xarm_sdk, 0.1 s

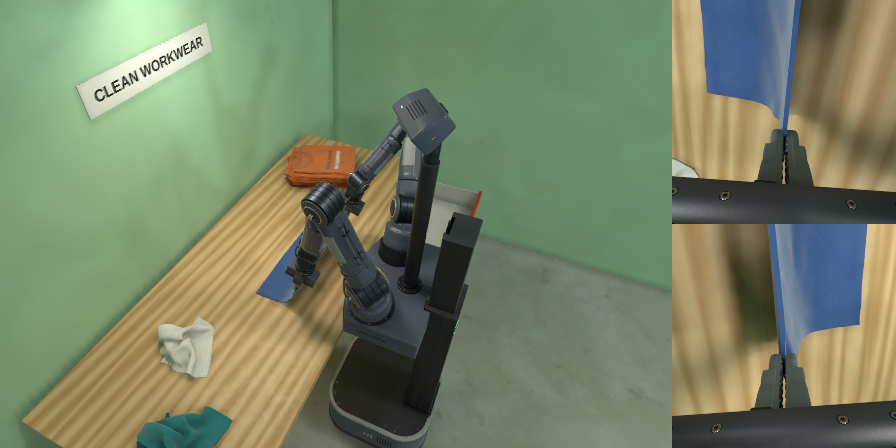R 343 -252 939, 28 1 -96, 96 0 28, 3. L 341 159 940, 28 0 -96, -96 -1 -28, 3. Base. Camera -221 1014 2184, 32 -66 -68, -91 -42 -1
right.set_servo_cartesian([343.0, -252.4, 939.0, 163.5, -0.3, 90.4])
right.set_gripper_position(21)
left.set_servo_cartesian([341.0, 159.0, 939.5, -163.5, -0.1, -89.6])
left.set_gripper_position(20)
base.move(0.0, 0.0, 0.0)

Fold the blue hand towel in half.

right.set_servo_cartesian([360.1, -255.1, 936.9, 168.9, -0.1, 90.4])
right.set_gripper_position(0)
left.set_servo_cartesian([359.6, 156.3, 937.3, -168.7, 0.2, -89.6])
left.set_gripper_position(0)
base.move(0.0, -0.2, 0.0)
